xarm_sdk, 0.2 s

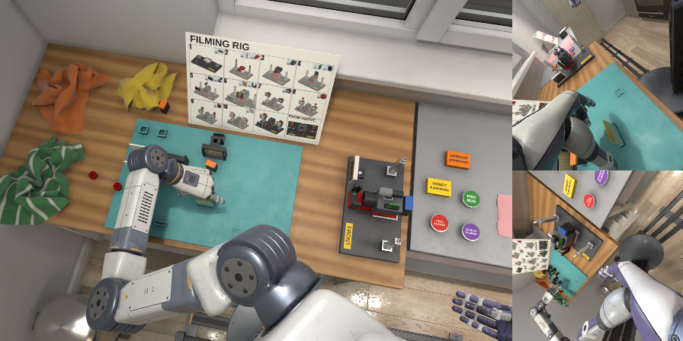R 365 -130 278, -47 88 4, 19 15 -97, 96, tips 15 -12 123, 21 106 124, 4 106 125, -13 107 122, -28 104 102. L 104 487 100, -1 -1 -100, -60 80 0, 71, tips 15 12 123, 16 -106 124, 6 -43 76, -10 -40 66, -21 -39 60. Base. Camera 38 188 1139, 21 23 -95, 74 -68 0
right.set_servo_cartesian([364.8, -129.7, 277.8, -87.6, -13.7, 27.5])
right.set_gripper_position(850)
right.move_thumb(15.0, -12.0, 123.1)
right.move_index(21.1, 105.7, 124.2)
right.move_middle(4.0, 106.2, 125.3)
right.move_ring(-12.5, 106.7, 121.6)
right.move_little(-28.1, 104.4, 102.2)
left.set_servo_cartesian([103.8, 487.1, 99.6, -180.0, -0.7, -143.4])
left.set_gripper_position(630)
left.move_thumb(15.1, 11.7, 123.1)
left.move_index(15.7, -105.7, 123.7)
left.move_middle(6.0, -43.2, 75.5)
left.move_ring(-10.0, -40.2, 65.9)
left.move_little(-21.1, -38.7, 59.8)
base.move(0.0, 0.0, 0.0)

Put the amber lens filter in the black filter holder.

left.set_servo_cartesian([103.8, 487.1, 95.6, -180.0, -0.7, -143.4])
left.set_gripper_position(515)
left.move_thumb(15.1, -4.3, 124.1)
left.move_index(14.7, -94.7, 124.7)
left.move_middle(6.1, -43.1, 74.1)
left.move_ring(-10.0, -40.2, 65.8)
left.move_little(-20.8, -38.6, 59.9)
